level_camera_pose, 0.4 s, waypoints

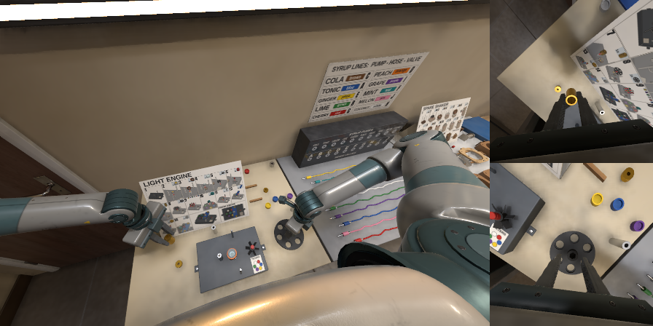R 207 746 239, 0 100 0, 69 0 72, 50. L -291 652 182, 12 99 -3, 24 0 97, 27. Base. Camera 810, 0 76 65, 100 0 0
R552686310500600500569500572050 L427663296512599497524500597027 B500500500

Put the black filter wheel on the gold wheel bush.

R552689310500600500569500572050 L467657285512599497524500597017
